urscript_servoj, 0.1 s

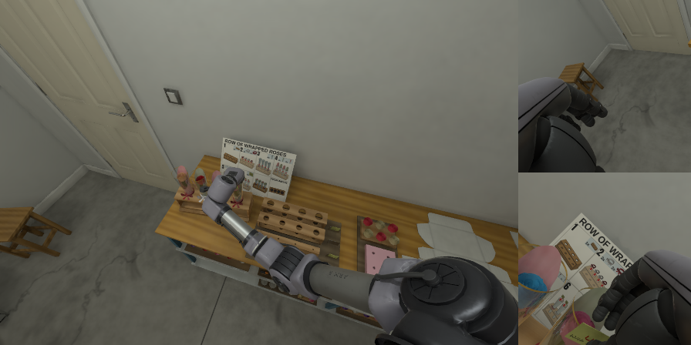R joints 28 -3 67 -44 -70 61, 623 -346 311, 8 -16 -98, 57 -80 17, 18, tips 15 28 124, 22 62 125, 5 62 125, -11 41 60, -27 39 54. L joints 0 22 116 18 -78 10, 476 359 333, 0 0 -100, -100 0 0, 96, tips 15 12 123, 26 -105 124, 5 -106 125, -16 -106 122, -40 -102 103. Torso joints 677. Base. Head -48 52. Camera 210 -56 1024, 41 -46 -79, -74 -67 0
servoj([0.4870, -0.0605, 1.1610, -0.7695, -1.2263, 1.0708]) # right
rq_move(206) # right
set_thumb([0.015, 0.028, 0.124]) # right
set_index([0.022, 0.062, 0.125]) # right
set_middle([0.005, 0.062, 0.125]) # right
set_ring([-0.011, 0.041, 0.060]) # right
set_little([-0.027, 0.039, 0.054]) # right
servoj([0.0072, 0.3841, 2.0195, 0.3130, -1.3550, 0.1673]) # left
rq_move(0) # left
set_thumb([0.015, 0.012, 0.123]) # left
set_index([0.026, -0.105, 0.124]) # left
set_middle([0.005, -0.106, 0.125]) # left
set_ring([-0.016, -0.106, 0.122]) # left
set_little([-0.040, -0.102, 0.103]) # left
set_torso([0.677])
set_base([0.000, 0.000, 0.0000])
set_head([-0.8392, 0.9084])

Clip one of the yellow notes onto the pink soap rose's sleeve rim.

rq_move(198) # right
set_thumb([0.015, 0.028, 0.125]) # right
set_index([0.022, 0.064, 0.125]) # right
set_middle([0.005, 0.064, 0.125]) # right
set_ring([-0.012, 0.040, 0.064]) # right
set_little([-0.027, 0.038, 0.058]) # right
